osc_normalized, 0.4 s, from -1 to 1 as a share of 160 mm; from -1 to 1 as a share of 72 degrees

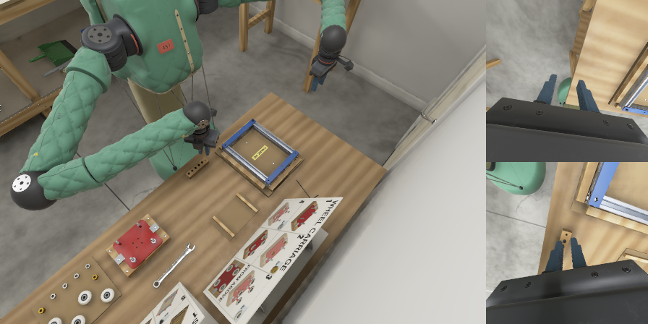R 551 -230 83, 0 0 -100, 87 49 0, 16. L 691 270 152, -1 0 -100, -1 -100 0, 40. Base. Camera 1018 -550 974, -32 37 -87, 74 67 2

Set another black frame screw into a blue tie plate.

[-0.005, -0.100, -0.187, 0.000, 0.000, 0.000, 0.72, 0.004, 0.000, -0.003, 0.000, 0.000, 0.000, 0.28, 0.000, 0.000, 0.001]
